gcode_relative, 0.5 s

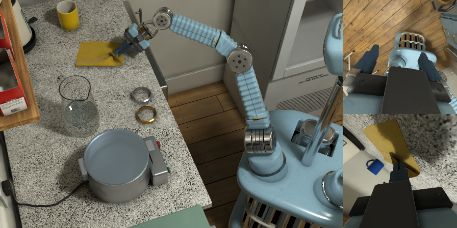R 88 -809 934, 51 -61 -61, 2 71 -70, 2. L 424 202 950, 0 0 -100, 0 -100 0, 94. Camera 1184 -88 2334, -53 -24 -81, -43 91 1

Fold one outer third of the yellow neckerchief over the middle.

T1 G91 G1 X-1.3 Y0.2 Z0.8 A0.0 B0.0 C0.0 S4.4
